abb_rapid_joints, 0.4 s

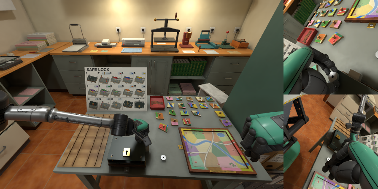R joints 7 55 18 129 105 -105 -48, 297 -260 1082, 0 0 -100, -2 100 0, 0, tips 15 59 118, 24 48 125, 5 40 120, -10 42 60, -21 41 54. L joints 86 42 -113 113 37 -46 67, 446 49 878, 1 0 -100, -87 50 0, 17, tips 16 -30 124, 24 -61 126, 6 -63 125, -10 -43 56, -22 -42 51. Torso joints 324. Base. Head 6 34. Camera 111 10 1395, 80 9 -60, 11 -99 -1
T_ROB_R: MoveAbsJ [6.8,54.8,17.6,128.7,105.2,-105.4,-47.9], vmax, fine, tool0;
T_ROB_R: g_MoveTo 0.0;
T_ROB_R: Set_thumb [14.7,59.3,117.8];
T_ROB_R: Set_index [24.0,47.6,124.7];
T_ROB_R: Set_middle [5.1,39.6,119.8];
T_ROB_R: Set_ring [-9.8,41.5,59.9];
T_ROB_R: Set_little [-20.9,40.9,53.9];
T_ROB_L: MoveAbsJ [86.4,41.8,-113.0,112.8,36.6,-45.6,66.6], vmax, fine, tool0;
T_ROB_L: g_MoveTo 16.7;
T_ROB_L: Set_thumb [16.0,-30.3,124.2];
T_ROB_L: Set_index [24.3,-61.2,125.8];
T_ROB_L: Set_middle [6.4,-62.7,124.9];
T_ROB_L: Set_ring [-10.3,-43.2,55.7];
T_ROB_L: Set_little [-21.7,-41.7,51.1];
Set_torso [323.8];
Set_base [0.0,0.0,0.0];
Set_head [6.3,33.9];

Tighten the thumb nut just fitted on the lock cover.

T_ROB_R: MoveAbsJ [6.4,54.7,17.6,128.8,104.9,-105.3,-48.1], vmax, fine, tool0;
T_ROB_R: Set_thumb [15.9,54.9,119.9];
T_ROB_R: Set_index [22.0,43.5,122.9];
T_ROB_R: Set_middle [6.0,44.7,122.9];
T_ROB_R: Set_ring [-9.9,41.5,60.0];
T_ROB_R: Set_little [-21.1,41.0,53.5];
T_ROB_L: MoveAbsJ [100.1,37.6,-128.8,104.6,75.5,-18.9,15.5], vmax, fine, tool0;
T_ROB_L: g_MoveTo 1.9;
T_ROB_L: Set_thumb [16.1,-41.2,120.9];
T_ROB_L: Set_index [23.1,-54.8,123.8];
T_ROB_L: Set_middle [6.3,-58.0,123.2];
T_ROB_L: Set_ring [-10.6,-43.5,55.4];
T_ROB_L: Set_little [-21.0,-40.8,51.9];
Set_torso [325.7];
Set_base [-0.1,0.0,0.0];
